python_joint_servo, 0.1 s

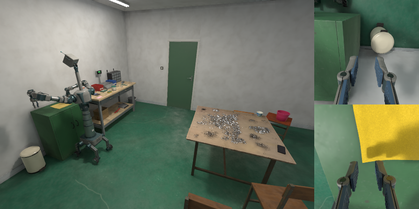R joints 111 31 -108 107 -78 77 -15, 455 -99 962, 0 0 -100, 100 -4 0, 30. L joints -4 116 12 104 117 -88 18, 393 468 1097, 0 -1 -100, 0 100 -1, 30. Torso joints 335. Base. Camera -1896 1628 1958, 33 -86 -39, -93 -36 1
right.servo_j([1.932, 0.548, -1.893, 1.872, -1.365, 1.347, -0.270])
right.gripper.move(0.030)
left.servo_j([-0.063, 2.024, 0.216, 1.811, 2.035, -1.541, 0.312])
left.gripper.move(0.030)
torso.move(0.335)
base.move(0.000, 0.000, 0.000)

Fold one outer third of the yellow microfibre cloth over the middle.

right.servo_j([1.925, 0.551, -1.893, 1.876, -1.375, 1.344, -0.271])
